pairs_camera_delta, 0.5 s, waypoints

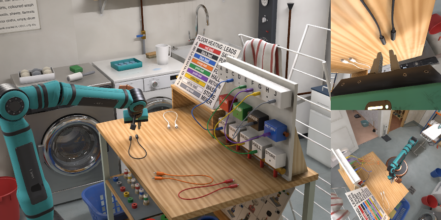R -142 80 2179, -5 56 83, -99 9 -11, 20. Camera 932, -4 -93 -37

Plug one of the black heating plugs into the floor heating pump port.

position x=+6 y=+46 z=+8 rotation rx=+19.1 ry=-3.8 rz=+1.7
